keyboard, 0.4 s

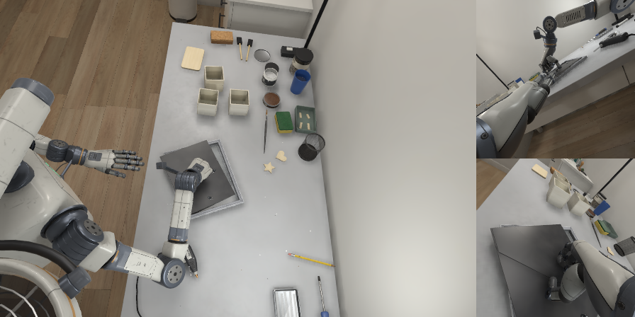R -22 1045 448, -6 100 3, 43 0 91, 20, tips 17 22 107, 17 70 108, 6 44 65, -10 41 58, -22 40 53. L -296 1064 444, 48 87 -8, -88 48 -6, 29, tips 55 -104 74, 27 -143 97, 5 -154 102, -17 -145 97, -40 -123 85. Camera 1821, 12 88 45, 99 -14 0

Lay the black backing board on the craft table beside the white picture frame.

R> r6 x15 middle 0 1 -2 ring 0 1 -1 little 0 1 -2
